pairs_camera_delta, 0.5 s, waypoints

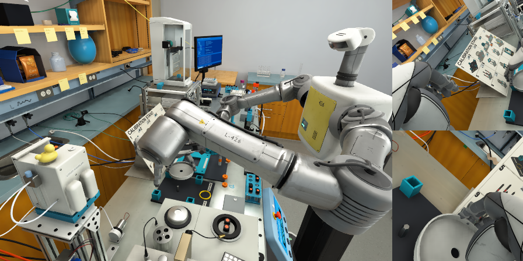R -72 194 1036, -2 89 46, -100 -6 7, 104, tips 8 -14 131, 26 118 133, 7 119 134, -12 116 130. L -128 103 620, -14 74 65, 43 64 -63, 104, tips 9 10 133, 25 -112 135, 6 -113 135, -11 -113 131. Base. Camera 731, 3 -89 -46

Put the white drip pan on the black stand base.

R: position x=-13 y=+47 z=-69 rotation rx=+0.0 ry=+2.9 rz=+2.2 grip=-3 thumb thumb_x=+0 thumb_y=+40 thumb_z=+1 index index_x=-4 index_y=-29 index_z=+6 middle middle_x=+0 middle_y=-21 middle_z=+2 ring ring_x=+2 ring_y=-14 ring_z=+3 | L: position x=+0 y=+0 z=+0 thumb thumb_x=+0 thumb_y=+0 thumb_z=+0 index index_x=+0 index_y=+0 index_z=+0 middle middle_x=+0 middle_y=+0 middle_z=+0 | base forward=+0 left=+0 turn_left=+0.0
